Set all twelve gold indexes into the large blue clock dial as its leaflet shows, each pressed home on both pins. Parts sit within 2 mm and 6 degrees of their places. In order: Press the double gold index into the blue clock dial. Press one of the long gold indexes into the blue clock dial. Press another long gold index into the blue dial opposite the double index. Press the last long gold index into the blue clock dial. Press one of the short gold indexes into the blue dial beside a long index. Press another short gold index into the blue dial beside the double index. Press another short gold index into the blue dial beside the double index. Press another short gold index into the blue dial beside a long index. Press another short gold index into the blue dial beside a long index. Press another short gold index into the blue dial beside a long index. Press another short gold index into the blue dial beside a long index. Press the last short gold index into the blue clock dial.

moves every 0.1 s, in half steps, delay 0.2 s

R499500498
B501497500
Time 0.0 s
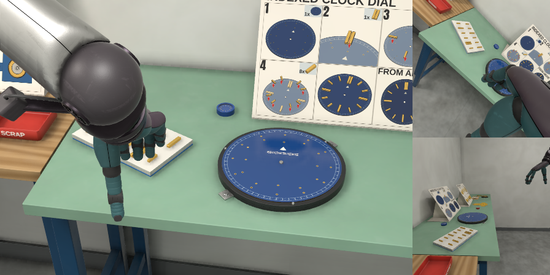C535 R466625398500600500502500600096t515488623i521606624m504606625r487607622l472604602e402527401

B503489500
B505479500
B508468500
B510459500
B512451500
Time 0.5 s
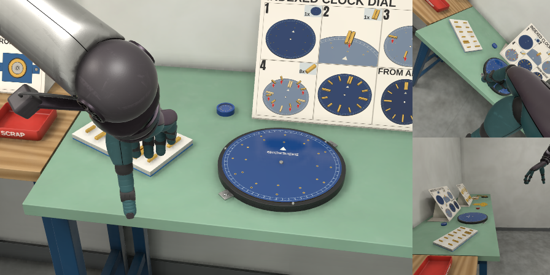C535 R472624399500600500502500600096t515488623i521606624m504606625r487607622l472604602e406527402

B514445500
B515440500
R501500502 B516436500
B516435500
B516436500
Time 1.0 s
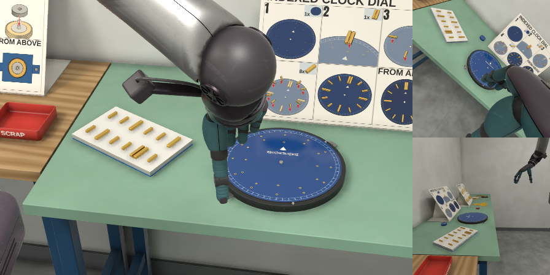C535 R505625406500600500502500600096t515488623i521606624m504606625r487607622l472604602e441527410

B515438500
B514442500
B513447500
B512454500
B509463500
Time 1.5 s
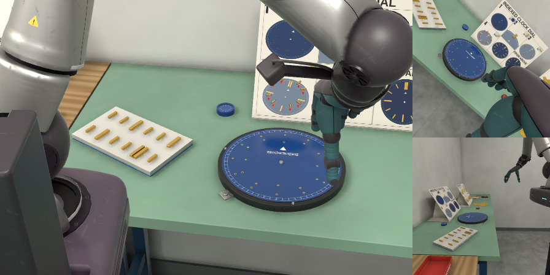C535 R539625414500600500502500600096t515488623i521606624m504606625r487607622l472604602e474527418

B507473500
B504483500
hold
hold
hold
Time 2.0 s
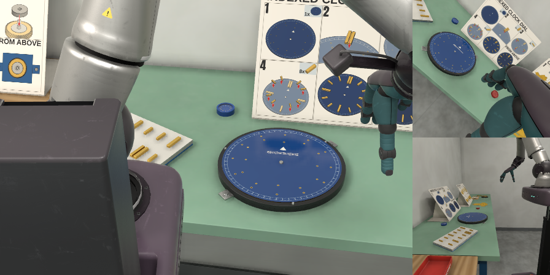C535 R552625417500600500502500600096t515488623i521606624m504606625r487607622l472604602e486527420

hold
hold
hold
hold
hold
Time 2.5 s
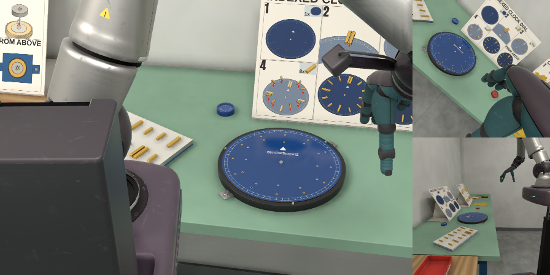C535 R551625417500600500502500600096t515488623i521606624m504606625r487607622l472604602e487527421

Rm500499500
Ri498500500m500485500r500492501l500499501
Ri496500500m500453485r500462496l502480507
Ri495500500m501445465r502437471l505448498
Rm502460454r502448450l507438471
Ri498500500m502483465r502475452l505460452
Rr501496474l502487464
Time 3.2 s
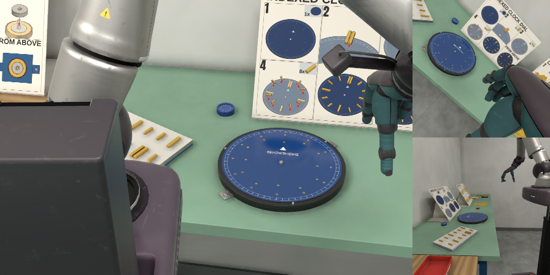C535 R551625417500600500502500600080t515488623i517606624m504560610r488565615l474579609e487527420

Rl500501483
hold
Rt500511501i500489501r500500499l500501497
R498500501
R495502504t500513500i500487499
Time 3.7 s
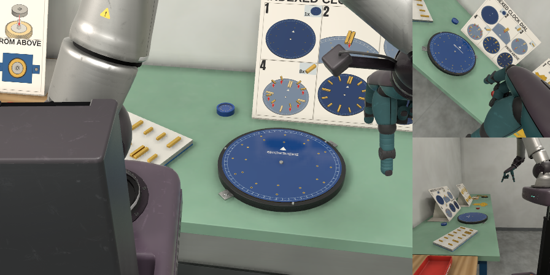C535 R551625417500600500502500600071t515488623i515605624m506543575r490540567l478539561e487527421

R489504508500502500500t500510496i500487489
R479510515500504500500t500512489i500487484
R467516526500506500500t500511485i499496492
R454524538500508500500t500506490i500498496
R441530548500510500500t500506498i501493497m500500499r500500498l501500499
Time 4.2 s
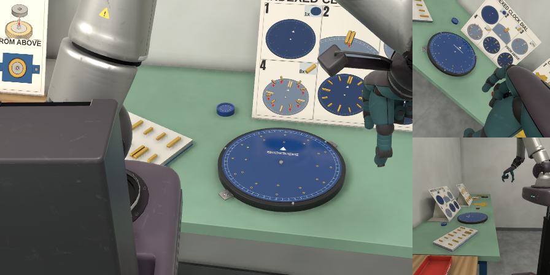C535 R550625418500600500503500600040t515508620i516581615m506543575r490540567l478539560e485527420

R425536559500514500500t500500498i501498496r500500499l501500500
R411542572500516500500t500504498i500498500
R401550581500518500500t500508496i500495500m500500497r500501498l500500498
R396556588500518500500t500499499i500502500m500501500r500500501l500500501
R391558591502518499500r500500501l500500501
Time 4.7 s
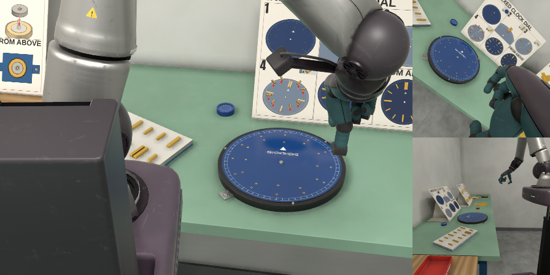C535 R535634431500600500513500599028t515517609i516577610m506543574r490540566l479539559e471522416

R386558592502520499500m500500502
R388556591500520500500
R393556587500520500500t500499500
R399554583500518500500e482508543
R404554579500516500500
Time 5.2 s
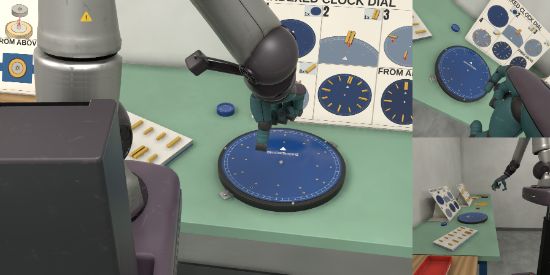C535 R513645449500600500526500597031t516515608i516580609m506543574r490540566l479539560e463520412

R409552578500516500500
R404554582500518500500
R398556588500520500500
R404552582502520499500e366558602
R416546571502516499500e341570580
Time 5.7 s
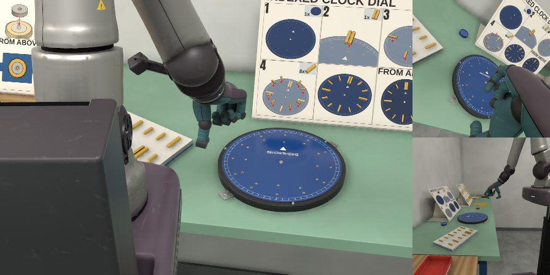C535 R492657467500600499538501593032t516515608i516580609m506543574r490540566l479539560e457523426

R426538558502514499500e334576553
R427538560502514499500e332584530
R418542567503516500500e336592512
R412546573503516500500e354594499
R414546572502514499500e385582492
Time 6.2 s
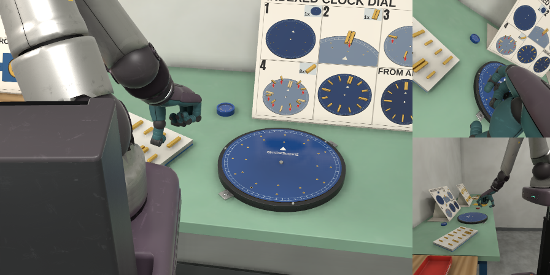C535 R474667483500600499549501587032t516515608i516580609m506543574r490540566l479539560e425538442

R424540562502514499500e417564491
R438532550500512500500e444548491
R453524537
R469516525500506500500
R480510517
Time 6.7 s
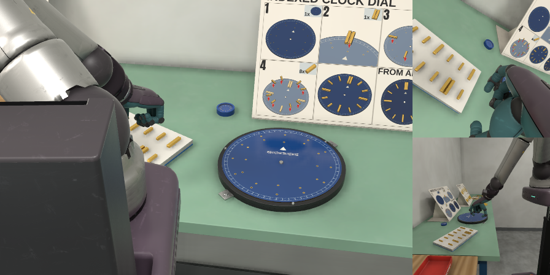C535 R456677498500600499558500581032t516515608i516580609m506543574r490540566l479539560e402554442

R490506510
R495502504
hold
hold
hold
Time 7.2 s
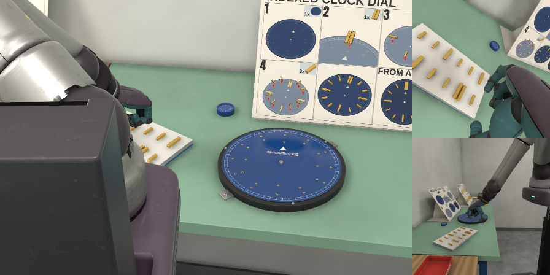C535 R451679502500600499560500580032t516515608i516580609m506543574r490540566l479539560e399557442

hold
hold
R503498498
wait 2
R504502502
R507510510e493518510
R512524526
R516540540
R518552549e492568550
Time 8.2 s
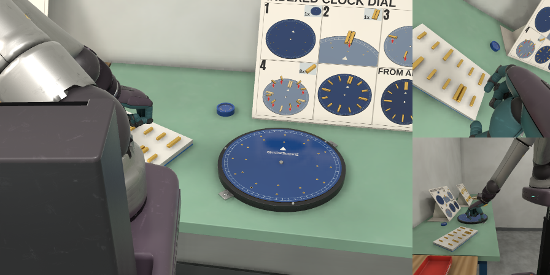C535 R452680503500600499560500580032t516515608i516580609m506543574r490540566l479539560e399558442

R517560552503500500500e488580548
R514562539e483584537
R513558525e483578527
R508542511e483558515
R507524503e484540505
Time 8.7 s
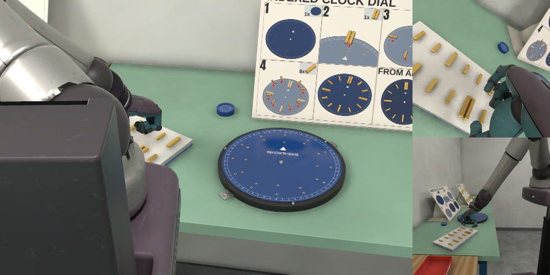C535 R455693514500600500560500580032t516515608i516580609m506543574r490540566l479539560e396575453

Re489522498
hold
R500500497
hold
hold
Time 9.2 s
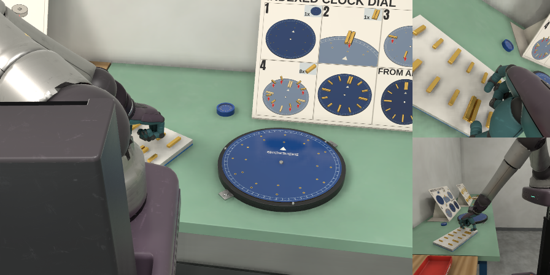C535 R455697514500600500560500580032t516515608i516580609m506543574r490540566l479539560e394580454

hold
R502502499
R502506499e496510501
R500510497e493516500
R502512496e493520500
R502512496e492520499
R502512499e492520499
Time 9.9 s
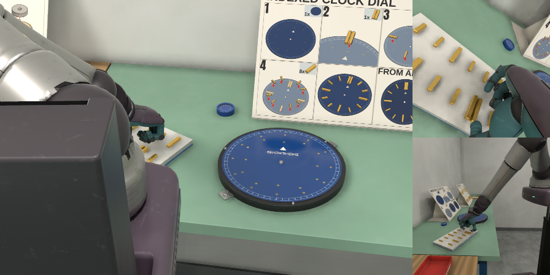C535 R455698514500600500560500580032t516515608i516580609m506543574r490540566l479539560e394581453

R502512499e492518499
R502512499e496516501
R500512497e496516501
R500512497e494514499
R500510497498502501500e494512499
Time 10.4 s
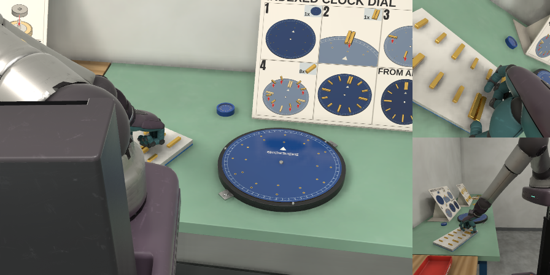C535 R455701514500600500560500580032t516515608i516580609m506543574r490540566l479539560e392586453

R502498499500500500500e500498500
hold
hold
Ri499499500
hold
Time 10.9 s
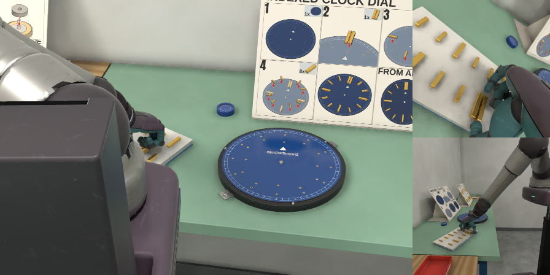C535 R455701514500600500560500580032t515515608i516580609m506543574r490540566l479539560e392587453

hold
R498498497498502501500
R495498496t501506499i501494499m500500499r500500499l500500499
R496502498t501512498i502489497m500500497r500500497l500500497
R499506498t501512498i502489497l501500497
R500506497t501513496i502488495m500500497r500500497
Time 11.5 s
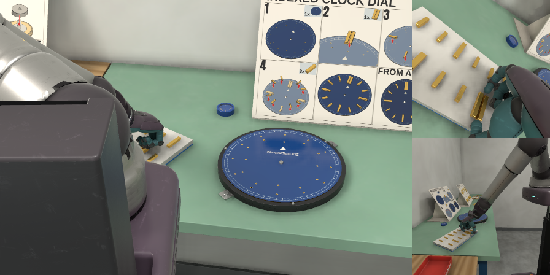C535 R454701514500600500561500579027t516518608i516575609m506543574r490540566l479539559e392585454

Rt501514495i502488494m500500497r500500497l501501498
Ri502485494m500500497l501500498
Rt501516495m500500497r500500497l500500498
R500502497m500500497r500500497l500500498
R500498497m500500497l500500498
R500492497m500500497r500501497l500501498
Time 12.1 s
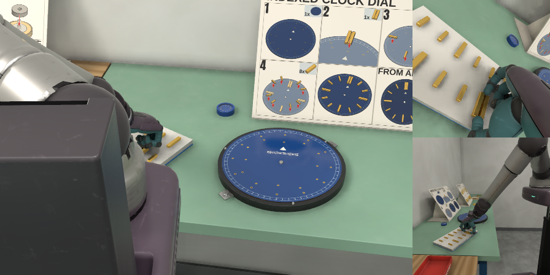C535 R454702514500600500561500579022t516521607i517573607m506544568r490540560l479540555e392586454

R502482496
R506464498m500501498l500501498
R513450498500498500500
R534450503500494500500r499501499l500501499
R556458506500490500500e528478519
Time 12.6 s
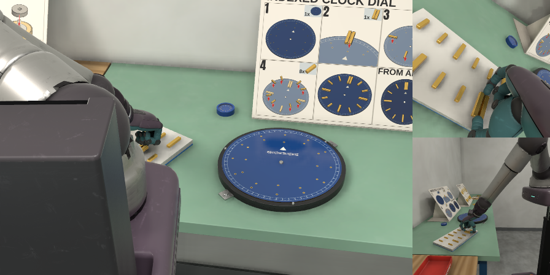C535 R454699514500600499561500579022t516521607i516573607m506544564r490541557l478541552e393583453

R590472512500486500500e536510540
R618484516501480502500m500501499r500502499e549534561
R643494517501476502500e566554578
R656500518501474502500e588564587
R663502518502474499500e610564588
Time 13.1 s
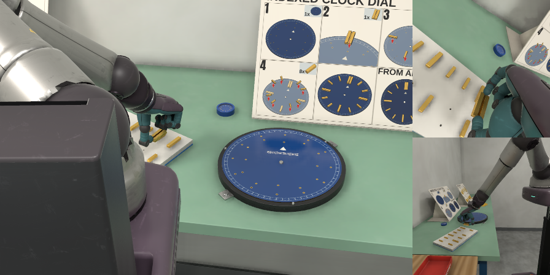C535 R468691516500600499554501584023t516521607i516573607m506545563r490542556l478542551e400580459

R663502518502474499500e626558582
R663500518500474500500e639550572
R659500518501474502500
R654498515501474502500
R641500511503476500500
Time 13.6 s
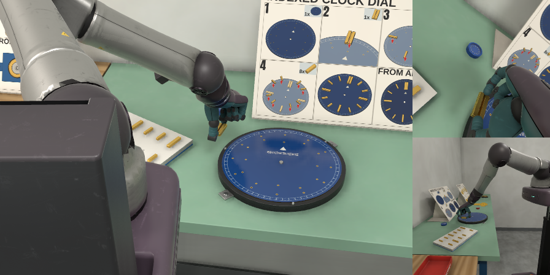C535 R502692520500600499537501593023t516521607i516573607m506546562r490543556l478542551e423592477

R619500508502480499500e616534520
R594506506502484499500
R560512504
R533518501
R514522499500498500500
